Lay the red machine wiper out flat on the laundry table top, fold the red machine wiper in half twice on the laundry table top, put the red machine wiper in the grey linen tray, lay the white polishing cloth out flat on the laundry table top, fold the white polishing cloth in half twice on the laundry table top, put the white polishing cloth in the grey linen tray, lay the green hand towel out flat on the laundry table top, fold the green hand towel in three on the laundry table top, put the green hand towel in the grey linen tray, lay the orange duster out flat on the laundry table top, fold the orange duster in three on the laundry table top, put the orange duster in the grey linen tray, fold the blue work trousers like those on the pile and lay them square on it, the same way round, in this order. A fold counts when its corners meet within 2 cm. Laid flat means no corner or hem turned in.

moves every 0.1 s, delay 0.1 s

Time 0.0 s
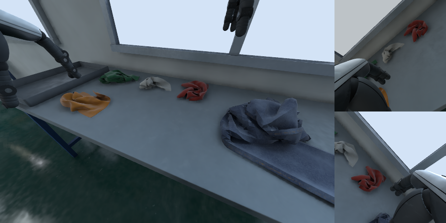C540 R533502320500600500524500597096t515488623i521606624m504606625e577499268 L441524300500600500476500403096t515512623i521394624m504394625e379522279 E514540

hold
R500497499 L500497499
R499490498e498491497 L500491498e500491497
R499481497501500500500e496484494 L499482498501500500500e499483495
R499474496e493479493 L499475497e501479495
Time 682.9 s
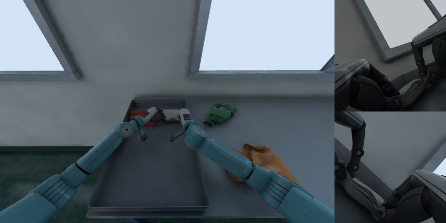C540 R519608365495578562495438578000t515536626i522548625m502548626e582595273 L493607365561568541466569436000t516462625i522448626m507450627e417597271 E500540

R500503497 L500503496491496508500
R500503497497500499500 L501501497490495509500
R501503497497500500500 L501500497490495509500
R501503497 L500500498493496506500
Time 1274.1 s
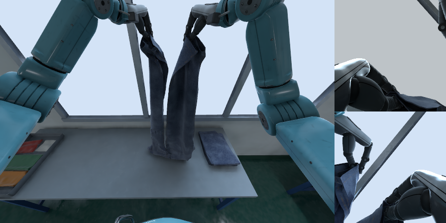C540 R519514372467580550467441574000t514540626i522550626m506551627e577549304 L481514385528581551470558425000t517461625i522447626m506453626e419535304 E500540

hold
hold
hold
hold
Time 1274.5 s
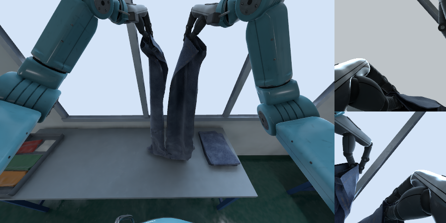C540 R519514372467580550467441574000t514540626i522550626m506551627e577549304 L481514385528581551470558425000t517461625i522447626m506453626e419535304 E500540

hold
hold
hold
hold
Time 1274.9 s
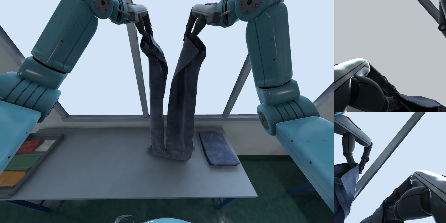C540 R519514372467580550467441574000t514540626i522550626m506551627e577549304 L481514385528581551470558425000t517461625i522447626m506453626e419535304 E500540

hold
hold
hold
hold
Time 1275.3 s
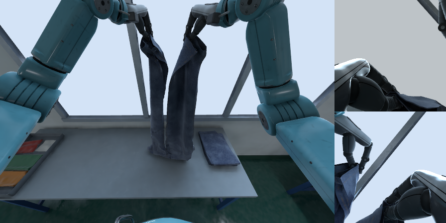C540 R519514372467580550467441574000t514540626i522550626m506551627e577549304 L481514385528581551470558425000t517461625i522447626m506453626e419535304 E500540

hold
hold
hold
hold
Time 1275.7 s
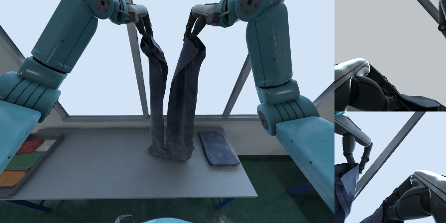C540 R519514372467580550467441574000t514540626i522550626m506551627e577549304 L481514385528581551470558425000t517461625i522447626m506453626e419535304 E500540

hold
hold
hold
hold
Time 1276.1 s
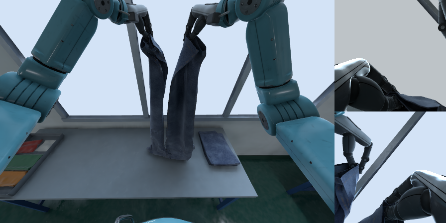C540 R519514372467580550467441574000t514540626i522550626m506551627e577549304 L481514385528581551470558425000t517461625i522447626m506453626e419535304 E500540

hold
hold
hold
hold
